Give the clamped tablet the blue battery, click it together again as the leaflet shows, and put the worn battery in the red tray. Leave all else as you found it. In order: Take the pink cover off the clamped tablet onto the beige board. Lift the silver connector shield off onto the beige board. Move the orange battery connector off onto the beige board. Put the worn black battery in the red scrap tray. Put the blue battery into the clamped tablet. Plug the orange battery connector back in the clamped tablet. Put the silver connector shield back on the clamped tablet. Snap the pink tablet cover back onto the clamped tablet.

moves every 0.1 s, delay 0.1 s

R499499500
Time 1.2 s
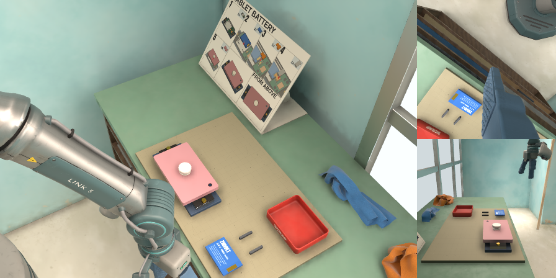C549 R481712347500600500420500560090e414580346

B504497500
B515490500
R500499500 B528481500
B537474500
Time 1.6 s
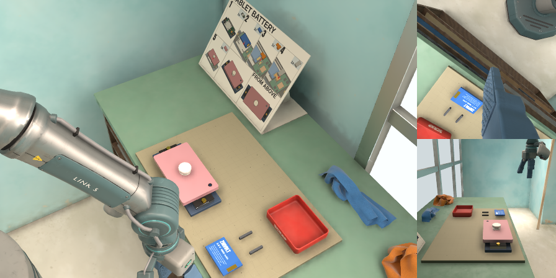C549 R487712349500600500420500560090e421580348

B540471500
B536474500
B526481500
B513491500
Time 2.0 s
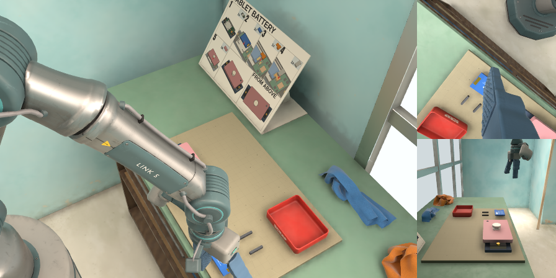C549 R506713355499600500420499560090e438580353

hold
hold
hold
hold
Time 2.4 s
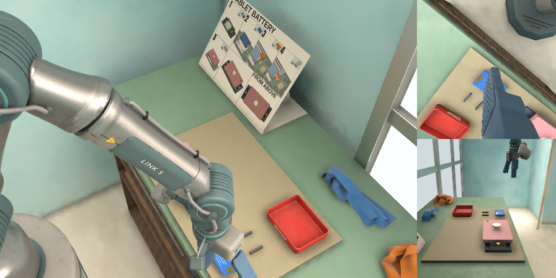C549 R505712355500600500420500560090e439579353

hold
hold
hold
R497501507500497500500
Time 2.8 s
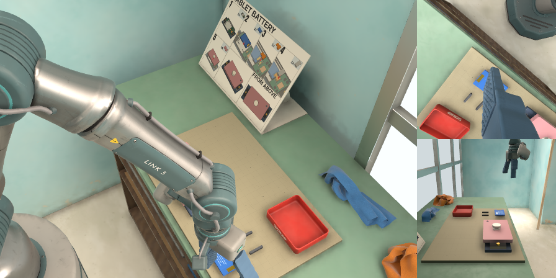C549 R506712355500600500420500560090e439580353

R495504515500494500500
R491507527500490500500
R488509537500486500500
R486511545500483500500
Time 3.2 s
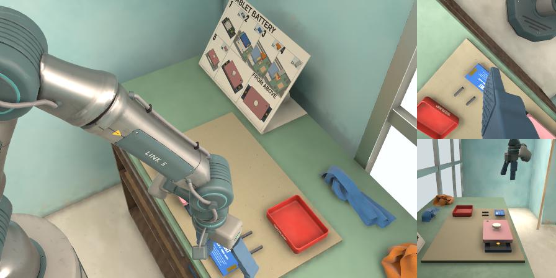C549 R503715366499600499413500549090e440580358

R486512548501482500500
R485512548501482500500
R484512547501482500500
R484512548501482500500
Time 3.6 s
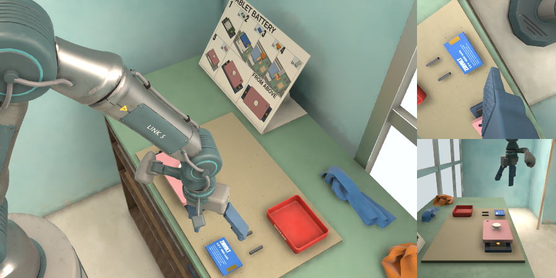C549 R497721386500600499403500524090e441582368

R484513548501482500500
R485512548501482500500
R485512548501482500500
R485511548501482500500
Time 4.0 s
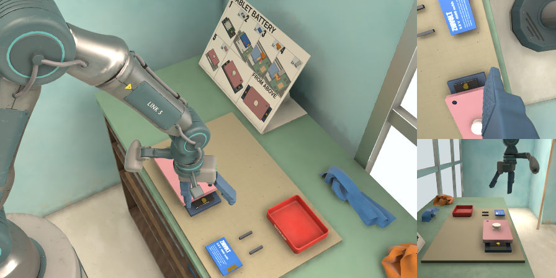C549 R491727407500600499400500498090e442585379

R485512547501482500500
R485512547501482500500
R486513547502482500500
R487515545502482501500
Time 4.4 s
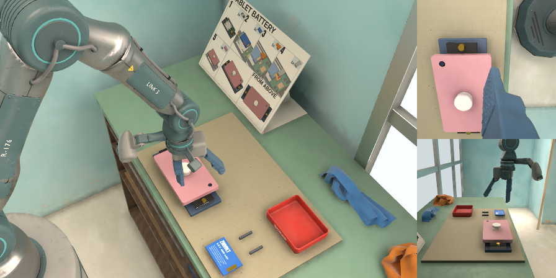C549 R486733427500600499404500471090e443590392

R488517542501484500500
R490518536501487500500
R492518528501490500500
R495516517501493500500
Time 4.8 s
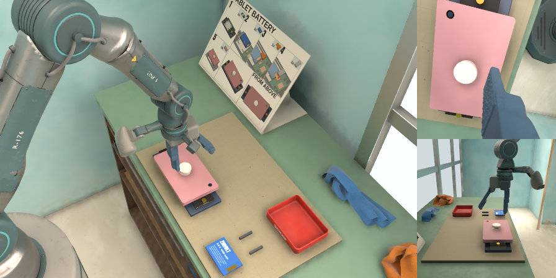C549 R481740443500600499412500453090e444598403

R497514508
R498508502501499500500
hold
hold
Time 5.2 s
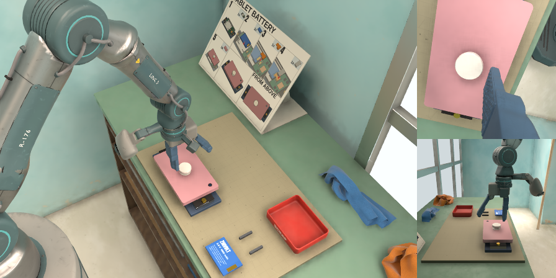C549 R481745445500600500413500450090e445601406

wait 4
R499498499
hold
hold
hold
R500505500500500500462
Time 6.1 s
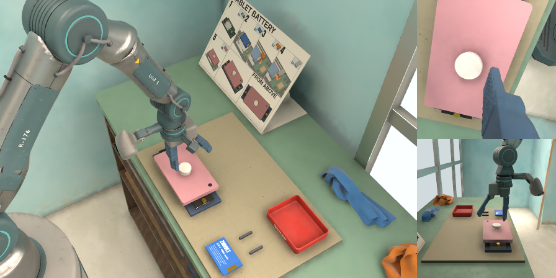C549 R481744445500600500413500450090e445600406

R500511501
R501515501
R500514501
R500513500
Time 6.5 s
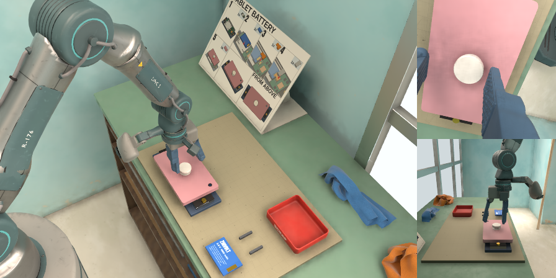C549 R481750445500600500413500450052e448604408

R499510499
R500505500
R502501501
hold
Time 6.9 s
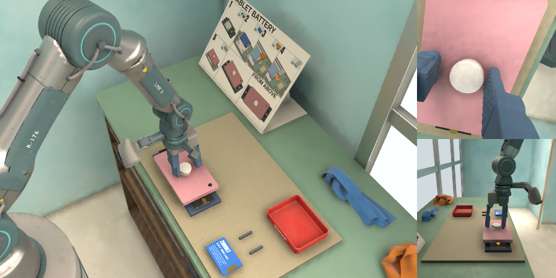C549 R481753445500600500413500450052e449607410

hold
hold
R500498499500500500476
hold
hold
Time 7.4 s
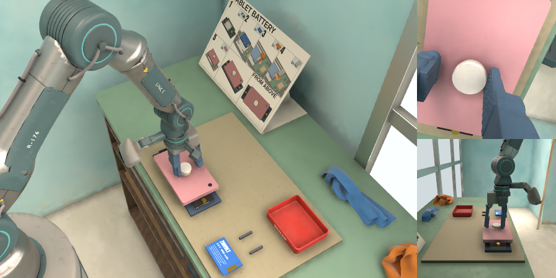C549 R482753445500600500413500450044e449607410

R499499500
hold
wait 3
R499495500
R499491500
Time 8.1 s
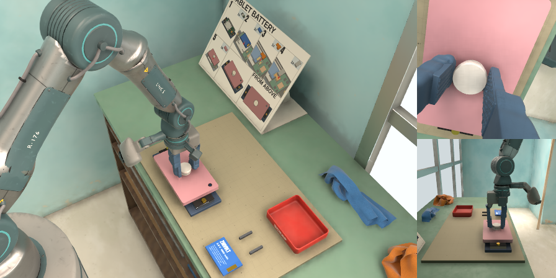C549 R482753446499600500413499450036e449607410

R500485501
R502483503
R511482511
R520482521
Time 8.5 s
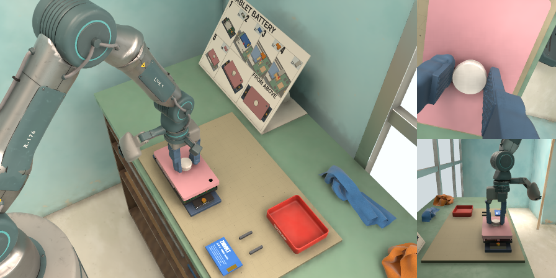C549 R484747448500600500413500450038e447604408

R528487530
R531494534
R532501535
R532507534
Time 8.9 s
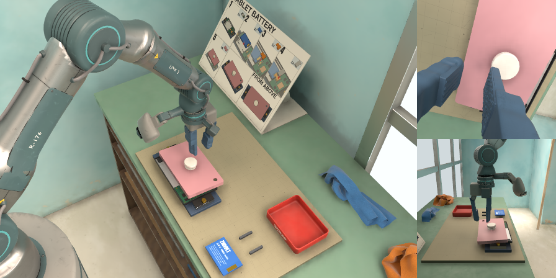C549 R497744462499600499413499450028e452612413

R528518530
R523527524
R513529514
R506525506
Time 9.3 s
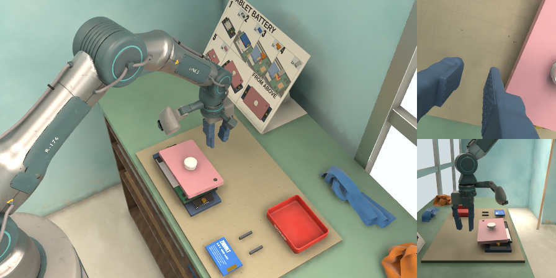C549 R507754472499600499413498450028e458627419

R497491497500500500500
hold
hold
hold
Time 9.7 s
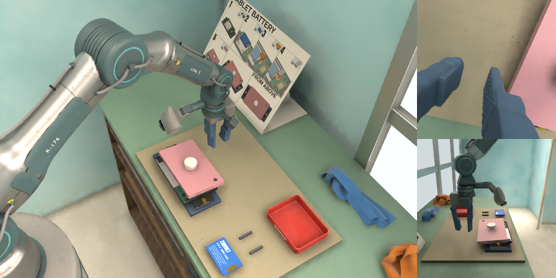C549 R506752471499600499413498450028e458625419

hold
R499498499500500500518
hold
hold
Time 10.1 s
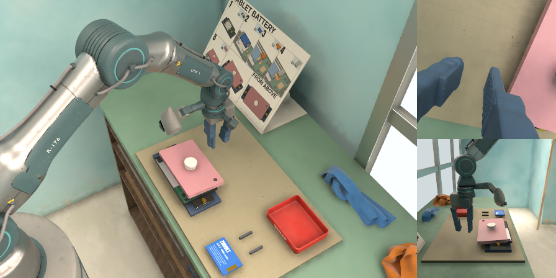C549 R506752471499600499413498450034e458626419

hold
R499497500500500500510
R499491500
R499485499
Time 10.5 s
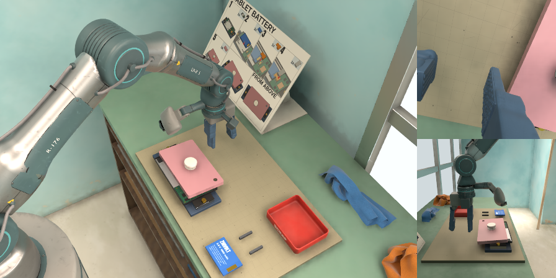C549 R506751472498600499413498450056e457625418

R498481498
R495482495
R487488487499500500500
R477495477498500501500
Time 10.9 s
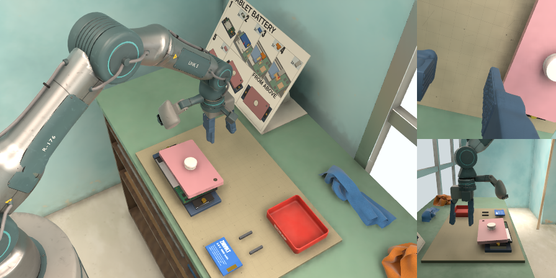C549 R504745469499600498413498450056e455619416

R470498469497500501500
R467499466496500501500
R467499466496500502500
R472499470497501502500
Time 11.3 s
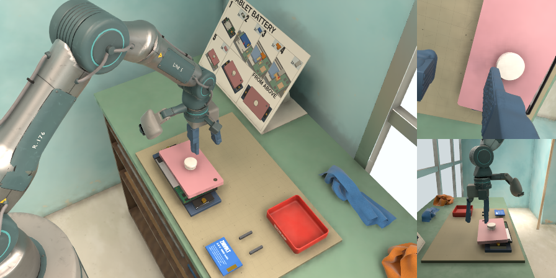C549 R491745456497600494414495450056e450609412

R480499478497501502500
R487499486
R493498493
hold
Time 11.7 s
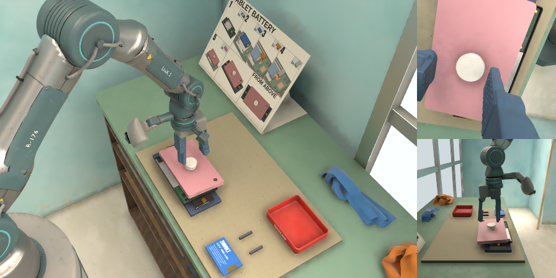C549 R485744449496600492413492451056e448606410

R499499499
hold
hold
R500493499
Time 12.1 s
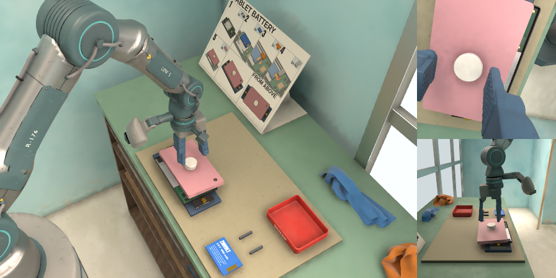C549 R485745449495600492413492451056e448606410

R499486500500500500519
R497478503
R495475506
R495478507
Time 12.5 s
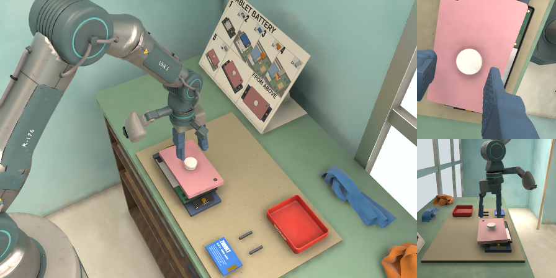C549 R484737451495600492413492451072e445602408

R495485506
R497492504
hold
hold
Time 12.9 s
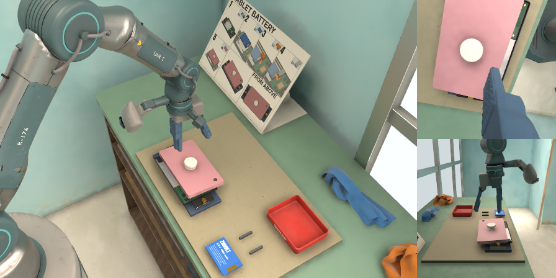C549 R483733453495600491413492451075e443600408

hold
R500506498500500500477
R502513496
R503518495
R503519495
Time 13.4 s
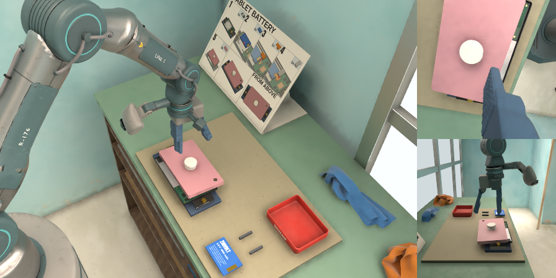C549 R484737452495599491413491451069e445603409

R502520495
R502519495
R501518496
R500517497
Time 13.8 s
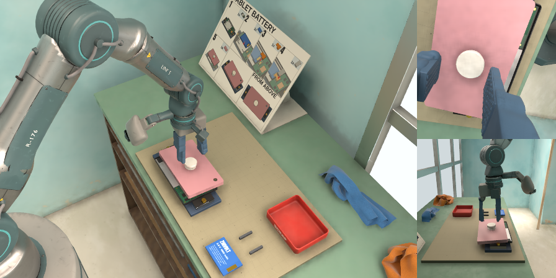C549 R485746450495599491413491451052e449608411

R499514497
R499511498
R501506499
R502501500
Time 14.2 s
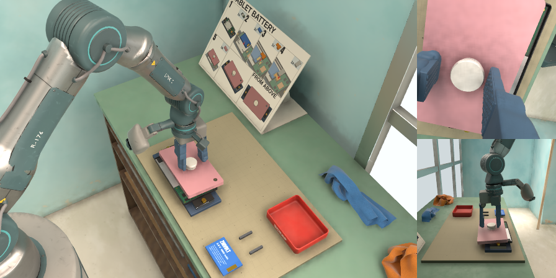C549 R485752449495599491413491451052e451611413

R501499500
hold
R499499500500500501476
hold
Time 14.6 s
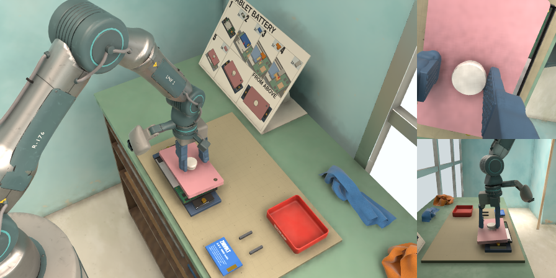C549 R486752449495599491413491451052e451611413

hold
hold
hold
hold
R499494499
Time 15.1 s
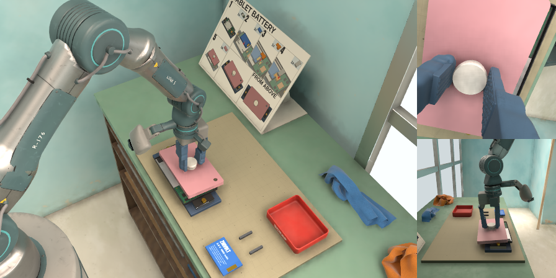C549 R486752450494599491413491451036e451611413

R500488500
R502480502
R506476506501499499500
R516476517502499499500
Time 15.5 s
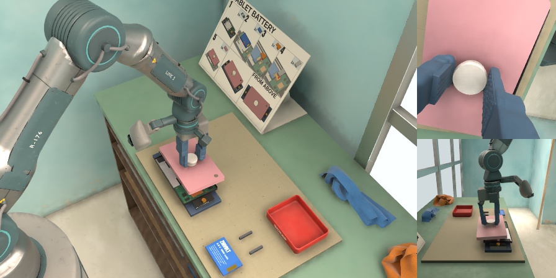C549 R487745451495600492414491451036e449608411

R527480529503500498500
R534491537503500498500
R535504538504500498500
R530520532504500497500
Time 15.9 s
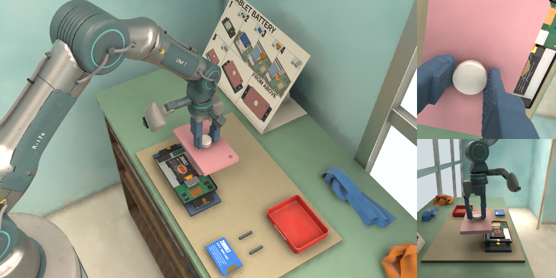C549 R500742465496600496414495450036e453615414

R523532524504500497500
R513537514
R505533506
R500523501
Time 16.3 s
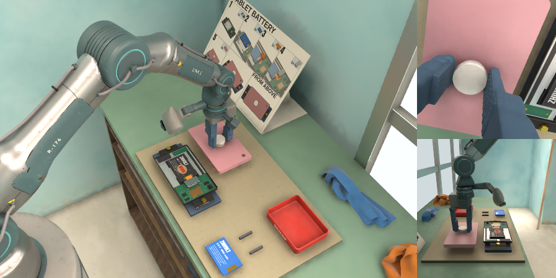C549 R507756472498600498413498450036e459629420

R499513500501500499515
R499505499501500500509
R499501499500500500500
hold
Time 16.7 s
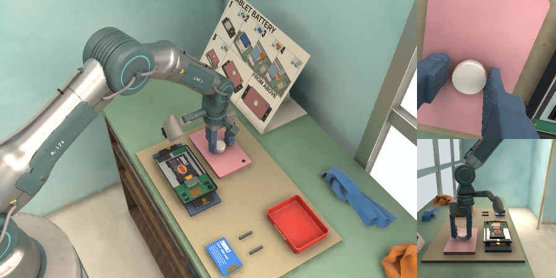C549 R507760472499600499413498450045e460631421

hold
hold
R499492500
R499485499
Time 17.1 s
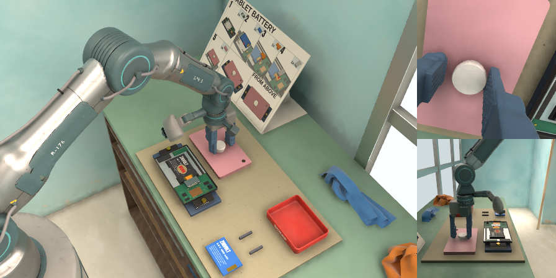C549 R507759472499600499413498450045e459631420

R497476496
R494473490500500501506
R488473479499500502500
R482478466498500504500
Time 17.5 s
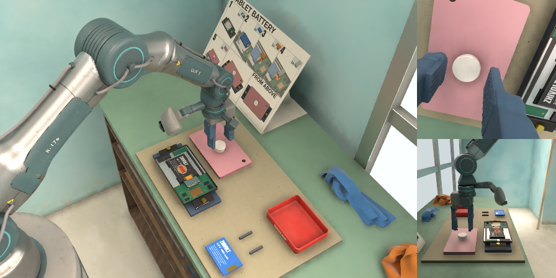C549 R505749468498600499413497450046e457621416

R478485458497500504500
R476492456497500504500
R474498455497500505500
R475502455497500505500
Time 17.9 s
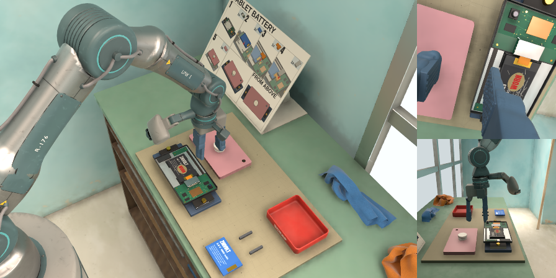C549 R495745450492600496414491450051e454610408

R477506458497500505500
R480508465497500504500
R487511477
R493511489
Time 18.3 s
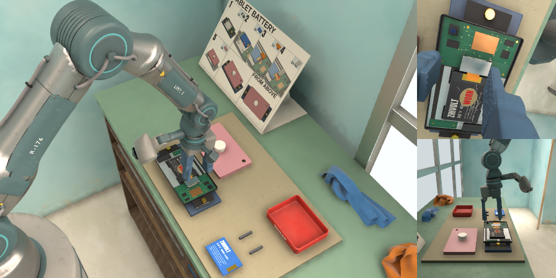C549 R488749436487599493414485450051e455607404

R497507496499500501500
hold
R499499499
hold
